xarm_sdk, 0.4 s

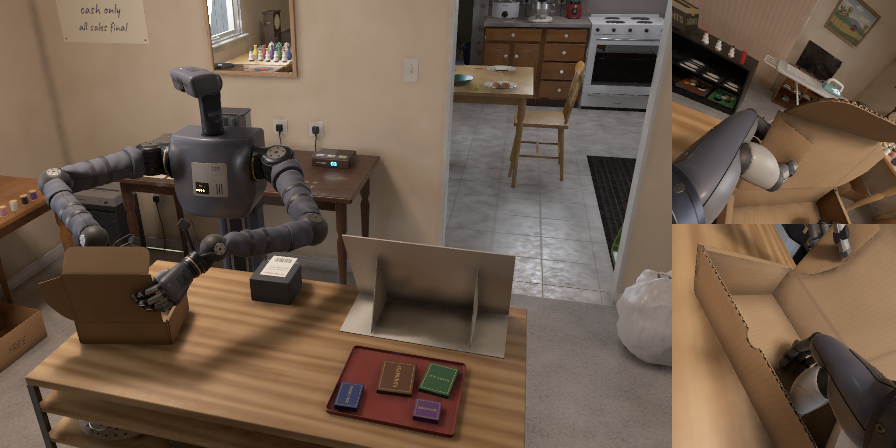R 612 -83 16, 3 2 -100, 76 65 4, 30, tips 13 30 121, 20 75 125, 4 75 125, -12 78 122, -28 80 109. L 723 56 159, 27 -87 -41, -96 -29 0, 5, tips 16 -29 123, 21 -49 124, 5 -50 123, -12 -49 122, -28 -51 109. Base. Camera 1844 808 945, -88 -20 -43, -21 98 -3
right.set_servo_cartesian([612.1, -83.2, 15.7, 177.8, 0.2, 130.4])
right.set_gripper_position(269)
right.move_thumb(13.5, 29.6, 121.3)
right.move_index(20.0, 74.9, 124.6)
right.move_middle(3.8, 75.1, 124.5)
right.move_ring(-12.3, 78.2, 121.9)
right.move_little(-27.5, 80.2, 109.4)
left.set_servo_cartesian([723.0, 56.2, 159.2, 179.9, -65.9, -72.8])
left.set_gripper_position(46)
left.move_thumb(16.1, -29.3, 123.1)
left.move_index(20.8, -49.3, 124.4)
left.move_middle(4.9, -49.6, 122.8)
left.move_ring(-12.5, -48.7, 122.1)
left.move_little(-27.9, -50.7, 109.3)
base.move(0.0, 0.0, 0.0)

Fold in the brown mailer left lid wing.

right.set_servo_cartesian([607.2, -85.6, -7.7, 179.9, -0.1, 130.5])
right.set_gripper_position(392)
right.move_thumb(14.7, 17.6, 124.2)
right.move_index(21.0, 76.4, 125.0)
right.move_middle(3.8, 76.9, 125.5)
right.move_ring(-12.4, 78.0, 121.8)
right.move_little(-27.5, 80.1, 109.5)
left.set_servo_cartesian([707.8, 67.9, 162.2, 180.3, -63.1, -73.1])
left.set_gripper_position(0)
left.move_thumb(16.6, -28.5, 123.4)
left.move_index(20.5, -50.4, 124.6)
left.move_middle(4.5, -50.5, 123.3)
left.move_ring(-12.4, -49.6, 121.7)
left.move_little(-28.1, -51.5, 109.4)
